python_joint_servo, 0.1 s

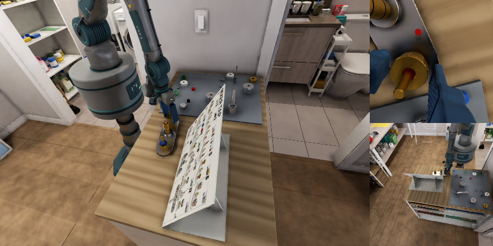R joints 24 42 127 2 10 -81, 408 -167 44, 0 1 -100, -82 57 0, 54. Torso joints 305. Base. Camera 694 -761 615, -23 68 -70, 97 24 -8
arm.servo_j([0.421, 0.737, 2.219, 0.035, 0.181, -1.422])
arm.gripper.move(0.054)
torso.move(0.305)
base.move(0.000, 0.000, 0.000)

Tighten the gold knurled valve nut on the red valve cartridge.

arm.servo_j([0.431, 0.737, 2.219, 0.037, 0.185, -1.604])
